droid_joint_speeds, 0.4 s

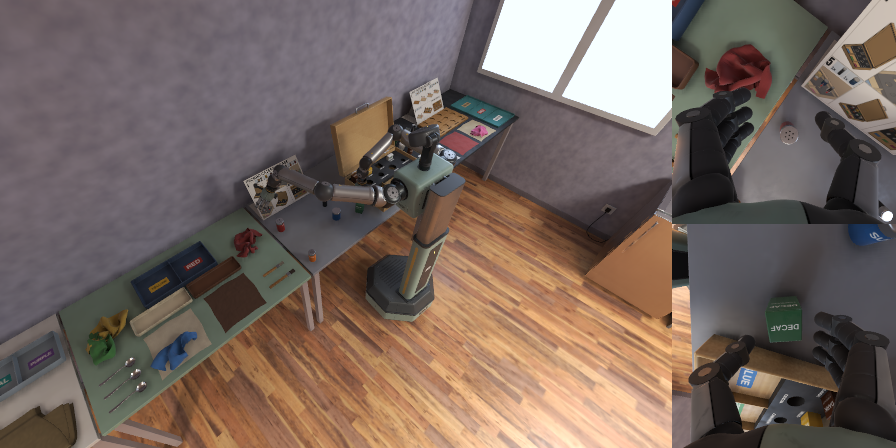R joints 103 -11 -107 95 -70 11 166, 391 134 119, 0 0 -100, 86 51 0, 69, tips 0 -44 145, 23 42 146, 0 42 146, -23 42 147. L joints 121 61 -130 53 -63 7 -152, 630 719 263, 38 27 -88, 57 -82 0, 74, tips 0 47 145, 23 -45 146, 0 -45 146, -23 -45 146. Torso joints 736. Base. Camera -698 1185 1618, 52 -40 -76, -62 -79 -1

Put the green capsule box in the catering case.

[-0.15, -0.05, -0.12, -0.09, 0.08, -0.13, -0.05, 0.49, 0.000, 0.005, 0.000, 0.000, -0.003, 0.000, 0.000, -0.003, 0.000, 0.000, -0.003, 0.000, 0.00, 0.00, 0.00, 0.00, 0.00, 0.00, 0.00, 0.41, 0.000, 0.000, 0.000, 0.000, 0.000, 0.000, 0.000, 0.000, 0.000, 0.000, 0.000, 0.000, 0.000, 0.000, 0.000, 0.000]
